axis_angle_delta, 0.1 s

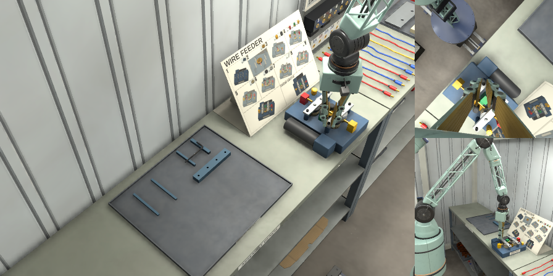R 611 -149 889, 0 0 -100, 82 57 0, 15. Base. Camera 122 929 2099, 46 -46 -76, -73 -69 -3

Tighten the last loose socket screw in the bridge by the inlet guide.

position: 0.0 0.0 -0.1; rotation: 0.00 0.00 1.00 4.9; gripper: 0.0
base: 0.0 0.0 0.0
